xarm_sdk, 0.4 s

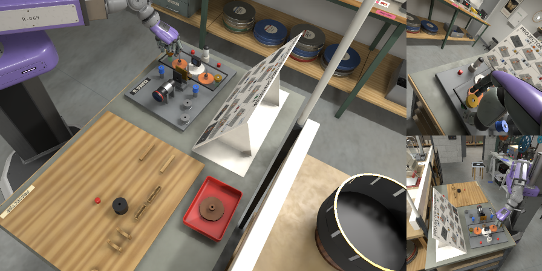R 248 588 63, -1 -2 -100, 75 66 -2, 40, tips 15 20 122, 24 75 123, 6 75 123, -9 31 73, -18 31 65. Base. Camera 1033 111 842, -42 37 -83, 59 80 6
arm.set_servo_cartesian([248.4, 587.9, 62.7, -179.0, 0.4, 131.6])
arm.set_gripper_position(363)
arm.move_thumb(15.0, 20.4, 121.8)
arm.move_index(24.1, 75.4, 123.3)
arm.move_middle(6.5, 74.8, 123.1)
arm.move_ring(-8.7, 30.8, 73.5)
arm.move_little(-17.9, 31.2, 65.4)
base.move(0.0, 0.0, 0.0)

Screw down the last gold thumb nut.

arm.set_servo_cartesian([249.3, 588.5, 63.3, -179.6, -0.2, 185.4])
arm.set_gripper_position(364)
arm.move_thumb(15.2, 19.3, 121.8)
arm.move_index(24.0, 74.6, 123.3)
arm.move_middle(6.5, 75.5, 123.0)
arm.move_ring(-8.5, 31.5, 77.4)
arm.move_little(-18.1, 32.1, 68.9)
base.move(0.0, 0.1, 0.0)
